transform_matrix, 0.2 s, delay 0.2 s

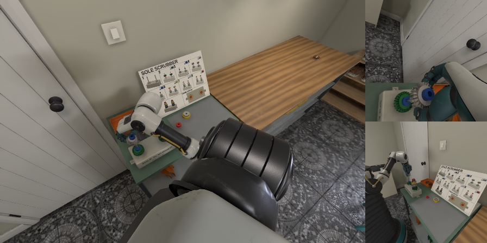R 397 -238 188, 2 -3 -100, 83 55 0, 49, tips 15 14 124, 24 77 125, 7 78 126, -10 43 56, -22 42 51. Base. Head -57 52. Camera 31 -67 750, 33 -51 -79, -84 -54 0
matrix: -0.550 0.835 0.023 0.397 0.834 0.550 -0.028 -0.238 -0.036 0.004 -0.999 0.188; gripper: 0.049; thumb: 0.015 0.014 0.124; index: 0.024 0.077 0.125; middle: 0.007 0.078 0.126; ring: -0.010 0.043 0.056; little: -0.022 0.042 0.051
base: 0.000 0.000 0.000
head: -0.998 0.911

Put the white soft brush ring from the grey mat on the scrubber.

matrix: -0.550 0.835 0.022 0.397 0.835 0.550 -0.027 -0.237 -0.035 0.003 -0.999 0.171; gripper: 0.034; thumb: 0.015 0.026 0.123; index: 0.023 0.071 0.125; middle: 0.007 0.072 0.124; ring: -0.010 0.044 0.055; little: -0.021 0.042 0.051
head: -0.995 0.911
